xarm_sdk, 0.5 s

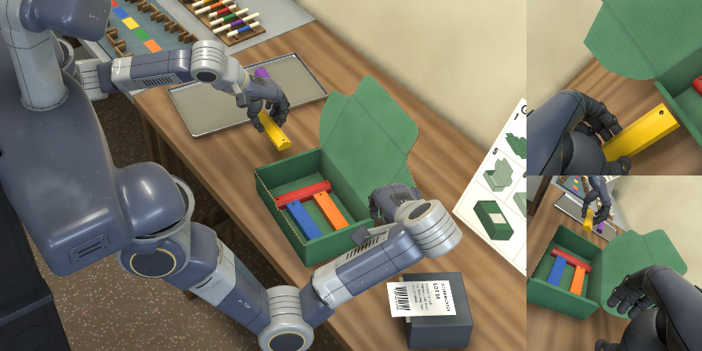R 492 -248 184, 10 24 -97, 36 90 26, 39, tips 15 20 124, 21 74 125, 4 74 126, -13 75 122, -27 77 110. L 525 175 108, 4 0 -100, -99 13 -4, 25, tips 15 -28 124, 21 -68 125, 4 -68 125, -13 -69 122, -27 -66 109. Base. Camera -173 -942 1259, 37 61 -70, 84 -55 -3
right.set_servo_cartesian([492.2, -247.7, 183.7, 165.2, 0.3, 158.3])
right.set_gripper_position(350)
right.move_thumb(14.9, 19.6, 123.9)
right.move_index(21.4, 73.9, 125.1)
right.move_middle(3.6, 74.4, 125.6)
right.move_ring(-12.8, 74.8, 121.5)
right.move_little(-27.3, 76.8, 109.5)
left.set_servo_cartesian([525.3, 175.4, 107.9, -177.7, 0.2, -97.4])
left.set_gripper_position(219)
left.move_thumb(15.4, -28.3, 123.6)
left.move_index(21.0, -67.8, 125.3)
left.move_middle(4.1, -68.2, 125.1)
left.move_ring(-13.3, -68.6, 121.5)
left.move_little(-27.0, -65.6, 109.0)
base.move(0.0, 0.0, 0.0)

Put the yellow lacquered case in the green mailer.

right.set_servo_cartesian([492.1, -247.9, 183.5, 165.2, 0.2, 158.3])
right.set_gripper_position(349)
right.move_thumb(15.0, 19.4, 124.0)
right.move_index(21.4, 73.5, 125.5)
right.move_middle(3.6, 74.5, 125.6)
left.set_servo_cartesian([518.6, 87.3, 107.7, -177.2, 0.1, -98.1])
left.set_gripper_position(89)
left.move_thumb(16.5, -48.1, 117.5)
left.move_index(20.2, -56.2, 121.9)
left.move_middle(4.3, -61.4, 123.0)
left.move_ring(-13.2, -67.4, 121.3)
left.move_little(-27.0, -66.0, 109.0)
base.move(0.1, 0.0, 0.0)
